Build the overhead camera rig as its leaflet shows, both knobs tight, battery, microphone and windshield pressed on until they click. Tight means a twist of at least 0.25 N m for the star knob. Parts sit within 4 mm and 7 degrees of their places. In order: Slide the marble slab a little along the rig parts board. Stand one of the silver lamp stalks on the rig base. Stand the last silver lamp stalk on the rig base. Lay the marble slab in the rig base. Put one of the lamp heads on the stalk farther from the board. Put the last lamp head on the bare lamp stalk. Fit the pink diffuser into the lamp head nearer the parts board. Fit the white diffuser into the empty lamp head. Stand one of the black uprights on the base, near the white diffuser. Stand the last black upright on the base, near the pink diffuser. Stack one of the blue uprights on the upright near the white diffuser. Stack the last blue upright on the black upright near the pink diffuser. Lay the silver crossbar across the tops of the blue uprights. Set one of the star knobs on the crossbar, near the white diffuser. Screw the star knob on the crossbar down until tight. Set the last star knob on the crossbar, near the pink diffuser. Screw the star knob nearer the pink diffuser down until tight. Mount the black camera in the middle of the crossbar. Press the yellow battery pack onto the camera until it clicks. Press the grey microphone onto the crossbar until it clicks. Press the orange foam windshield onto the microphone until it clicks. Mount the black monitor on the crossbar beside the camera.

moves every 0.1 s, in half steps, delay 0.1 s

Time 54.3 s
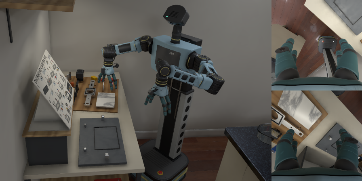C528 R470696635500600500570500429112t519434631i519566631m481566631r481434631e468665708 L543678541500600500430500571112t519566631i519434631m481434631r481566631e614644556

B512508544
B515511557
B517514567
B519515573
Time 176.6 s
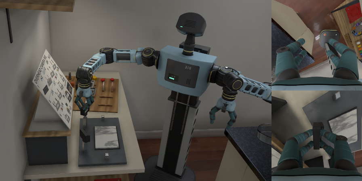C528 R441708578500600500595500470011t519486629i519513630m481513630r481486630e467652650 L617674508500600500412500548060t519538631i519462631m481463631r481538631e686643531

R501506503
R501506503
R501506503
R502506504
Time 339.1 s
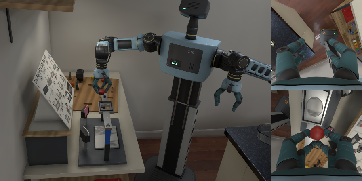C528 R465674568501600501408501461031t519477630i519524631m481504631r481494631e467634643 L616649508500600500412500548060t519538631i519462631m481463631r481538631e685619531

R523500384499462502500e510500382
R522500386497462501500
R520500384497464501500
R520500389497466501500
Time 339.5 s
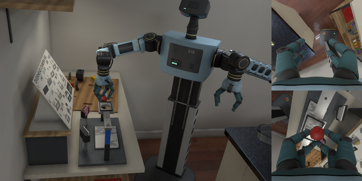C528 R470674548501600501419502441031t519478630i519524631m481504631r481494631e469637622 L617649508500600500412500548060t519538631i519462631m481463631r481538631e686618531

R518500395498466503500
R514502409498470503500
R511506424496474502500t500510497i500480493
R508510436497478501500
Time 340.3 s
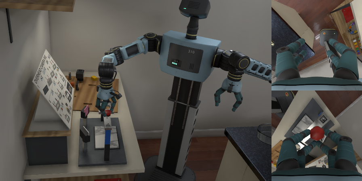C528 R475676520501600501441502419030t519477630i519524631m481504631r481494631e481633594 L617649508500600500412500548060t519538631i519462631m481463631r481538631e686618531

R499514466496486502500
R499510480499492502500
R497504493499496502500
Rt500508499i500484495m500482491r500518491
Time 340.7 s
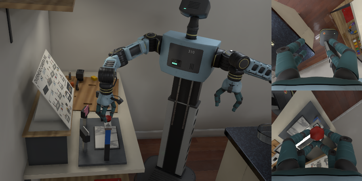C528 R476679512501600501450501414030t519477630i519524631m481504631r481494631e487631587 L617649508500600500412500548060t519538631i519462631m481463631r481538631e686618531

Rt500504499i500490497m500488494r500512494
Rt500503500i500492498m500490495r500510495
hold
hold
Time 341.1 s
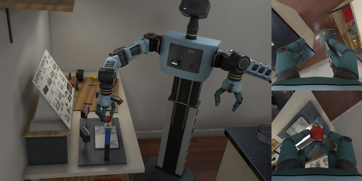C528 R475679511500600501450501413032t519476631i519524631m481505632r481494632e487631587 L617649508500600500412500548060t519538631i519462631m481463631r481538631e686618531

Rt500505499i500493498
R500500507
hold
hold
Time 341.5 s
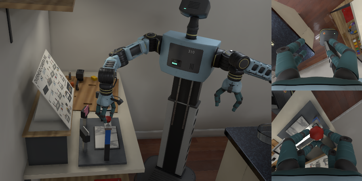C528 R475680511500600500450501413032t519476631i519524631m481505632r481494632e487631587 L617649508500600500412500548060t519538631i519462631m481463631r481538631e686618531

hold
hold
R503502502
R505504503
R508508503497500501500
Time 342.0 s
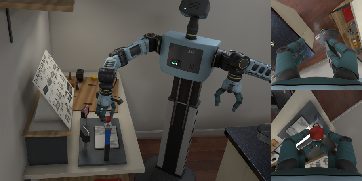C528 R476680512500600500450501413032t519476631i519524631m481505632r481494632e487631588 L617649508500600500412500548060t519538631i519462631m481463631r481538631e686618531

R505508503
R503508502
R502508504
hold
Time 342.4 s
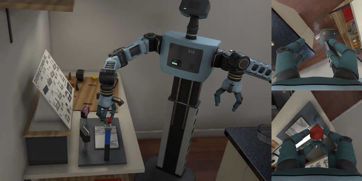C528 R476681512500600499450499413032t519476631i519524631m481505632r481494632e486632588 L617649508500600500412500548060t519538631i519462631m481463631r481538631e686618531

hold
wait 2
R499502504
R499504504
R499506504
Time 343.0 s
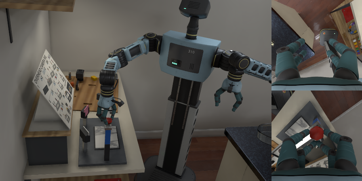C528 R477682512500600499450500413032t519476631i519524631m481505632r481494632e486633588 L617649508500600500412500548060t519538631i519462631m481463631r481538631e686618531

R501506503
R501506503
R501506503
R499506504
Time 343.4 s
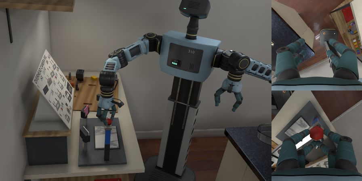C528 R477683512500600499450500413032t519476631i519524631m481505632r481494632e486633588 L617649508500600500412500548060t519538631i519462631m481463631r481538631e686618531

R499504504
R499502504
hold
R501500503
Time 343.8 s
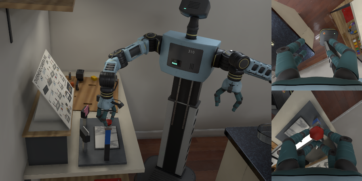C528 R476685512500600499450500413032t519476631i519524631m481505632r481494632e486634588 L617649508500600500412500548060t519538631i519462631m481463631r481538631e686618531

hold
hold
hold
R499500504
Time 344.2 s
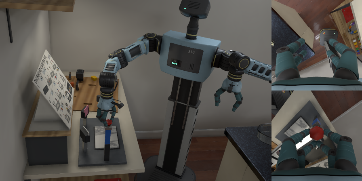C528 R476685512500600499450500413032t519476631i519524631m481505632r481494632e487634588 L617649508500600500412500548060t519538631i519462631m481463631r481538631e686618531

R499502504502498501500
R499504504
R501504503
R499504504
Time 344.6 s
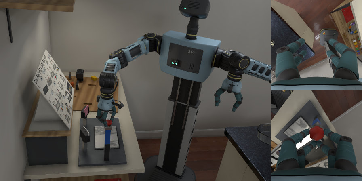C528 R476685512500600500451500413032t519476631i519524631m481505632r481494632e487634588 L617649508500600500412500548060t519538631i519462631m481463631r481538631e686618531

R499506504
Rt500506498i500492498m500488494r500512494
Rt500507498i500490497m500487493r500514493
Rt500508498i500487497m500485492r500516492
Rt500509498i500485496m500483491r500517491
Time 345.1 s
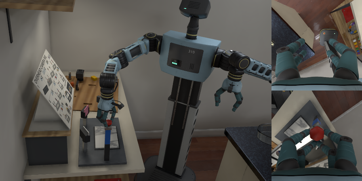C528 R477686512500600500451500413032t519477630i519524630m481505632r481494631e487634588 L617649508500600500412500548060t519538631i519462631m481463631r481538631e686618531

Rt500510497i500483495m500481490r500519490
Rt500511497i500482495m500480489r500521489
R498502506500508500500
R500502507500518500500i500482494
R502504508500532500500m500480488
R502504508500542500500
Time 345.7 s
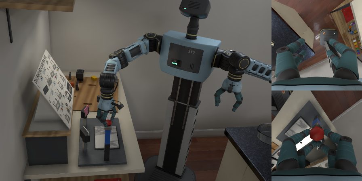C528 R477686512500600500446500416030t519477630i519524630m481505631r481494631e487634588 L617649508500600500412500548060t519538631i519462631m481463631r481538631e686619531

R503504509500548500500
R503502509500550500500
R503502509500550500500
R505502508500552500500
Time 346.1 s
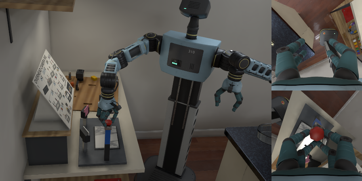C528 R477686513500600500426500433030t519477630i519524630m481504631r481494631e486635589 L617649508500600500412500548060t519538631i519462631m481463631r481538631e686618531

R505504508500552500500
R505504508500552500500
R505504508500550500500
R506502506502550501500
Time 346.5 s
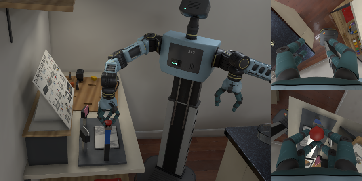C528 R478686513500600499409500458030t519477630i519524630m481504631r481494631e486636590 L617649508500600500412500548060t519538631i519462631m481463631r481538631e686618531

R506502506502552501500
R506502506500552500500
R506502506500552500500
R505502503500552500500e508512495
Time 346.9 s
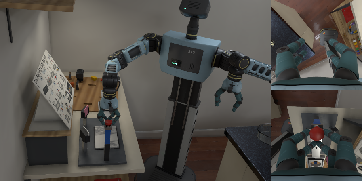C528 R479686514499600500401499486030t519477630i519524630m481504631r481494631e486637590 L617649508500600500412500548060t519538631i519462631m481463631r481538631e686619531

R505502503500552500500
R505502503500550500500
R505502503500550500500
R505504503500550500500
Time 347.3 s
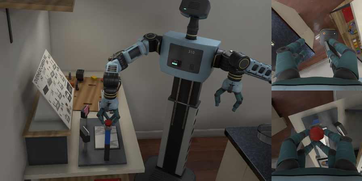C528 R480686514499600500401499515030t519477630i519523630m481504631r481494631e486638590 L617649508500600500412500548060t519538631i519462631m481463631r481538631e686619531

R506504502500552500500
R506502502500552500500
R506502502500552500500
R506502502500552500500
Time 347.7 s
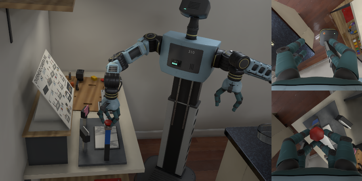C528 R481686513499600500410499543030t519477630i519523630m481504631r481494631e487639590 L617649508500600500412500548060t519538631i519462631m481463631r481538631e686619531

R504502501500550500500
R504502501500550500500
R504502501500550500500
R506502499500552500500
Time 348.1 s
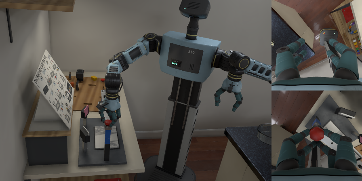C528 R482686513499600500426499567030t519477630i519523630m481504631r481494631e487639589 L617649508500600500412500548060t519538631i519462631m481463631r481538631e686619531

R504502498500552500500
R504502498500552500500
R504502498500552500500
R504502498500552500500
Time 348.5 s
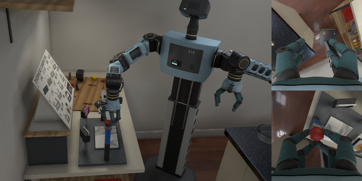C528 R483686512499600500449499586030t519477630i519523630m481504631r481494631e489640588 L617649508500600500412500548060t519538631i519462631m481463631r481538631e686619531

R502502497500552500500e518504488
R502502497500550500500
R502502497500550500500
R501502498500550500500
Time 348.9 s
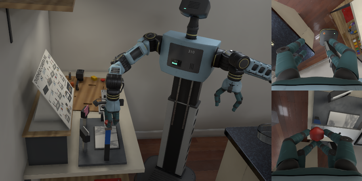C528 R483686511499600500473499596030t519477630i519523630m481504631r481494631e491640587 L617649508500600500412500548060t519538631i519462631m481463631r481538631e686618531

R499502497500552500500
R499502497500552500500
R498502496500552500500
R499502497500550500500
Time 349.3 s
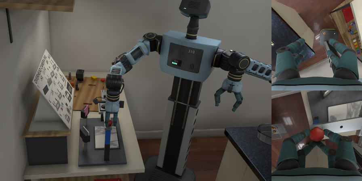C528 R484686510499600501506499600030t519477630i519523630m481504631r481494631e492640586 L617649508500600500412500548060t519538631i519462631m481463631r481538631e686618531

R499502497498550499500
R499502497498550499500
R498502496500552500500
R497502498500552500500
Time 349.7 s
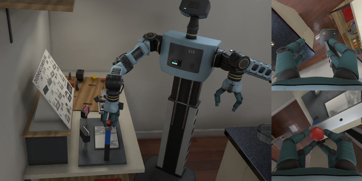C528 R483686509499600501534500594030t519477630i519523630m481504631r481494631e493640585 L617649508500600500412500548060t519538631i519462631m481463631r481538631e686618531

R497502498500552500500
R497500498498550499500
R497502498500550500500
R494502498500550500500
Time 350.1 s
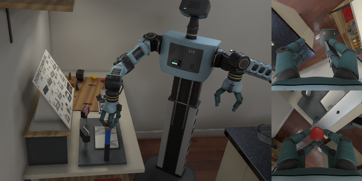C528 R483686508499600501560500580030t519477630i519523630m481504631r481494631e495639583 L617649508500600500412500548060t519538631i519462631m481463631r481538631e686618531

R494502498500552500500
R494500498497552501500
R495500497497552501500
R494502498499550502500
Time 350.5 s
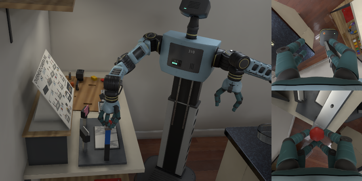C528 R482686507499600501581500559030t519477630i519523630m481504631r481494631e496638582 L617649508500600500412500548060t519538631i519462631m481463631r481538631e686618531

R494502498500550500500
R493502500500550500500
R493500500498552499500
R492500502498552499500
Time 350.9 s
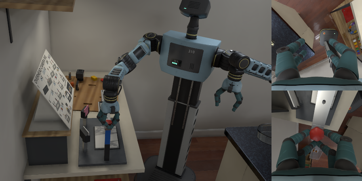C528 R481686506500600501594500533030t519477630i519524630m481504631r481494631e497637581 L617649508500600500412500548060t519538631i519462631m481463631r481538631e686618531

R492502502500552500500
R493502503499550502500e509502494
R493502503499550502500
R494502506499550502500
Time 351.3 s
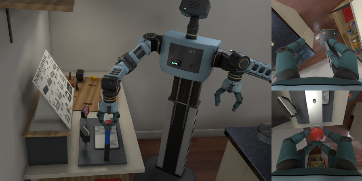C528 R480686506500600501600500504030t519477630i519523630m481504631r481494631e498637580 L617649508500600500412500548060t519538631i519462631m481463631r481538631e686618531

R492502505500550500500
R492502505500550500500
R492500505498550499500
R494500506497552501500
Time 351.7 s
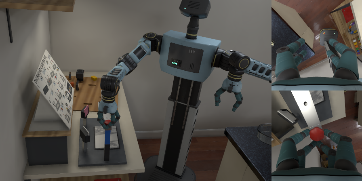C528 R479686506500600501597500475030t519477630i519523630m481504631r481494631e498637580 L617649508500600500412500548060t519538631i519462631m481463631r481538631e686618531

R493502507499552502500
R493502507499550502500
R493502507500550500500
R493502507500550500500
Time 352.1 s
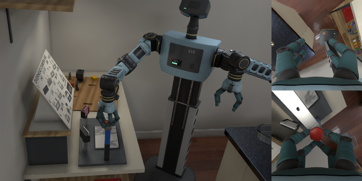C528 R478686507500600501585501448030t519477630i519523630m481504631r481494631e498638581 L617649508500600500412500548060t519538631i519462631m481463631r481538631e686618531

R495502508500552500500e491494503
R495502508500550500500
R493500510499548502500
R495500508498544499500
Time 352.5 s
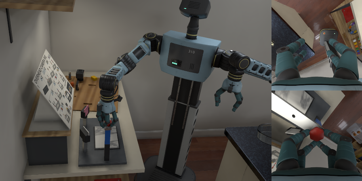C528 R477686507500600501566501425030t519477630i519523630m481504631r481494631e497637581 L617649508500600500412500548060t519538631i519462631m481463631r481538631e686619531

R496502507500534500500
R497502505500520500500
hold
hold
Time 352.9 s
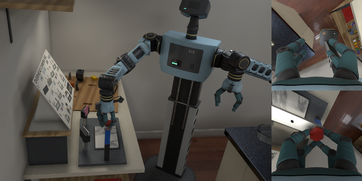C528 R477686508500600501552501414030t519477630i519523630m481504631r481494631e496638582 L617649508500600500412500548060t519538631i519462631m481463631r481538631e686619531

hold
Rt500508498i501487496m500484492r500516492
Rt500503499i500495499m500495498r500506498
Rt500499500i500501500m500501500r500499500
Rt500497500i500503500m500503500r500497500
R499500504t500495500i500505500m500505499r500495499
Rt500483500i500517500m500525499r500475499
Rt500485500i500517500m500527499r500475499
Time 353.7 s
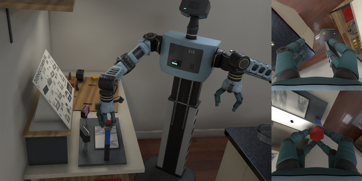C528 R476686508500600501551501414037t519474630i519527630m481508632r481491632e496638582 L617649508500600500412500548060t519538631i519462631m481463631r481538631e686619531

Rt500493501i500510501
Rt500503500i500500501m500511499
Ri500494501r500496500
Rt500504500i500494500
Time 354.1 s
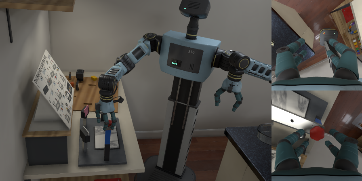C528 R476686508500600501551501414061t519462631i519540631m481533631r481468631e496638582 L617649508500600500412500548060t519538631i519462631m481463631r481538631e686619531

hold
hold
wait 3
R501500503500488500500
R502500501498472499500
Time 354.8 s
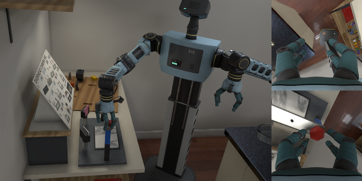C528 R476686508500600501551501414052t519466631i519534631m481534631r481466631e496638582 L617649508500600500412500548060t519538631i519462631m481463631r481538631e686619531

R503500499498448499500
R506498499500428500500
R509498497500408500500
R512498496500394500500
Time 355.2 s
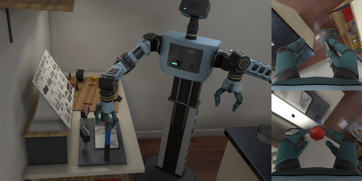C528 R477686507500600500571500429052t519466631i519534631m481534631r481466631e496637582 L617649508500600500412500548060t519538631i519462631m481463631r481538631e686619531

R513498499499386502500
R513498502497384501500
R515498503498382499500
R514498504500382500500
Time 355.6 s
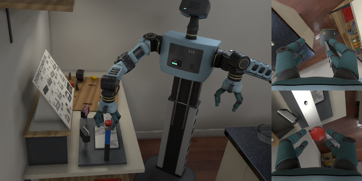C528 R479686506499600500597501477052t519466631i519534631m481534631r481466631e495637582 L617649508500600500412500548060t519538631i519462631m481463631r481538631e686619531

R514498507500382500500
R513498509500384500500
R514498512500382500500
R513498513500382500500
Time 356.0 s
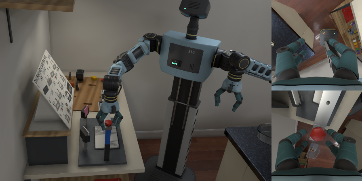C528 R481686507500600500585501552052t519466631i519534631m481534631r481466631e494637583 L617649508500600500412500548060t519538631i519462631m481463631r481538631e686619531

R511498517500382500500e491508511
R508498517500384500500
R504498519500384500500
R501498520500382500500
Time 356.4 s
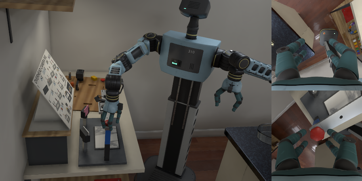C528 R483686509500600499532501595052t519466631i519534631m481534631r481466631e492638585 L617649508500600500412500548060t519538631i519462631m481463631r481538631e686618531

R500500522500382500500
R496500521500382500500
R494500520500382500500
R491498518500382500500
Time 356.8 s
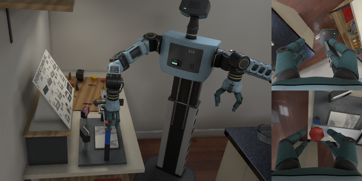C528 R483686511499600499473501596052t519466631i519534631m481534631r481466631e488638588 L617649508500600500412500548060t519538631i519462631m481463631r481538631e686618531

R487498516500382500500
R487498513500384500500
R485498512500384500500
R483498511500382500500
